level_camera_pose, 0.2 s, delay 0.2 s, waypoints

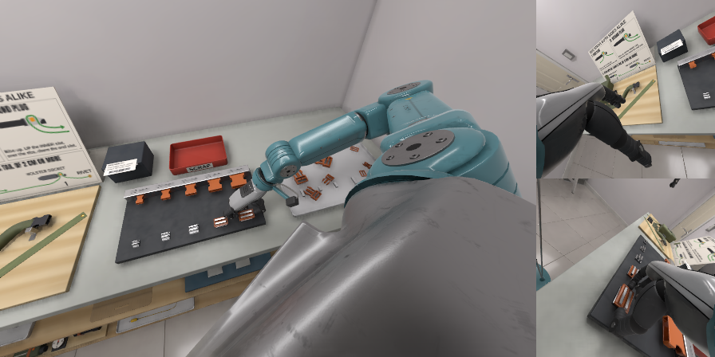R -64 514 268, 0 100 0, -97 0 -25, 26, tips 17 19 107, 17 75 107, 6 45 64. L -452 303 20, 0 100 0, 75 0 -66, 96, tips 15 12 123, 21 -106 124, 4 -106 125. Base. Head -49 52. Camera 530, 0 78 62, 100 0 0
R484628317500600500403500475026t500500500i500500500m500500500 L387576255500600500575500434096t500500500i500500500m500500500 B500500500 E500500

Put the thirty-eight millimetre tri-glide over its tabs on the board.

R484630317500600500403500475027t500499500i500501500m500499501 E501500
